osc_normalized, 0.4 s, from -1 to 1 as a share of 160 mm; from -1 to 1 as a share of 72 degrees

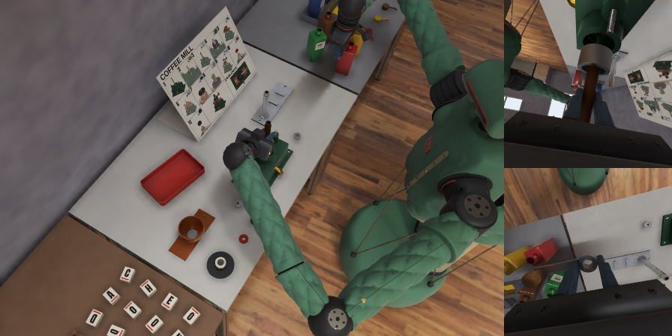R 509 -303 242, 0 0 -100, 38 93 0, 34. L 714 69 208, -33 -80 -50, 93 -38 0, 21. Camera 691 897 1384, 4 -51 -86, -99 -15 4

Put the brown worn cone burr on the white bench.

[0.000, 0.001, 0.000, 0.000, 0.000, 0.000, 0.99, 0.000, -0.001, 0.110, 0.000, 0.000, 0.000, 1.00]
